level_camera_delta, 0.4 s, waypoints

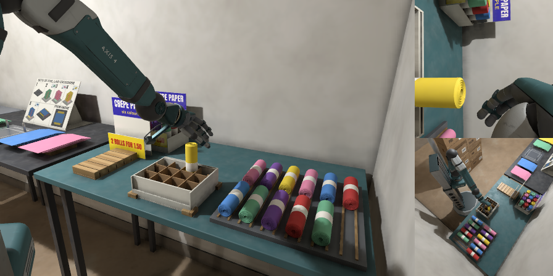R -3 270 779, 70 70 11, 3 -19 98, 44, tips 15 17 124, 21 76 125, 4 77 125. Base. Camera 432, 0 32 95, 100 0 0

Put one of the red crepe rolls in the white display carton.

R542500484515521519501t500499500i500500500m500501500 B500500500
